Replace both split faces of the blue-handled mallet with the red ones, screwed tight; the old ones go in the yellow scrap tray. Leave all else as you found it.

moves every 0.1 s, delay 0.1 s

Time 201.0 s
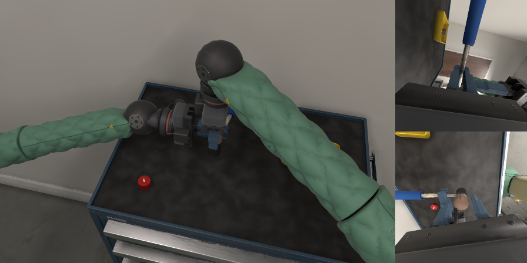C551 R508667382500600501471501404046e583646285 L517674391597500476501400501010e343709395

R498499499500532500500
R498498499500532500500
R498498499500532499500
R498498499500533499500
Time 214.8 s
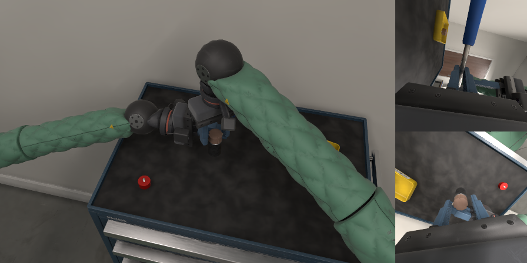C551 R509667383501600501406501467046e582649286 L517674391597500476501400501010e343709395

R498498499500517499500
hold
R498499500500500500500
hold
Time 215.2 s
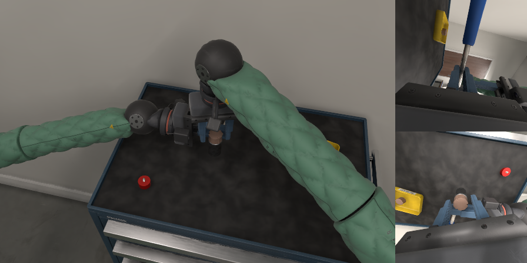C551 R509667383501600501401502487046e582649286 L517674391597500476501400501010e343709395

R499498499
hold
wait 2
R498499500500500500496
hold
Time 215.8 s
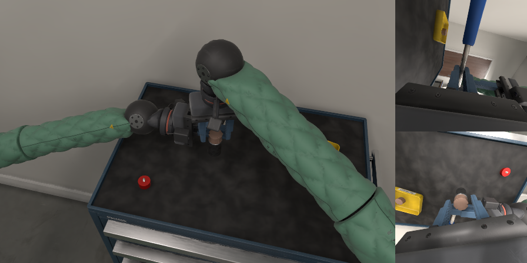C551 R509667383501600501401501487046e582649286 L517674391597500476501400501010e343709395

R499498499
R499498499500500500496
hold
R498498499500500499496
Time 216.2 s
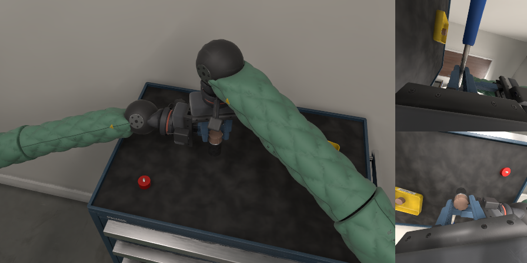C551 R509667383501600500401501487038e582649286 L517674391597500476501400501010e343709395

hold
R498498499500500500496
hold
R499498499500500500496
